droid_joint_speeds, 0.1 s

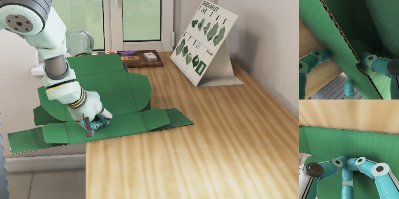R joints 103 26 -147 112 152 24 -157, 520 -54 825, 41 61 -68, -86 51 -7, 0, tips 0 -11 148, 5 1 144, -8 1 146. L joints 57 42 -72 103 -111 59 -43, 496 61 817, 13 -68 -73, 17 -71 69, 56, tips 0 28 148, 33 -23 150, -36 -21 146. Torso joints 329. Base. Camera 495 -1341 1355, 12 93 -34, 99 -13 0

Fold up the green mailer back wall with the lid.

[0.00, 0.00, 0.00, 0.00, 0.00, 0.00, 0.00, 0.94, 0.000, 0.000, 0.000, 0.000, 0.000, 0.000, 0.000, 0.000, 0.000, 0.00, 0.00, 0.00, 0.00, 0.00, 0.00, 0.00, 0.63, 0.000, 0.000, 0.000, 0.000, 0.000, 0.000, 0.000, 0.000, 0.000, 0.000, 0.000, 0.000, 0.00]
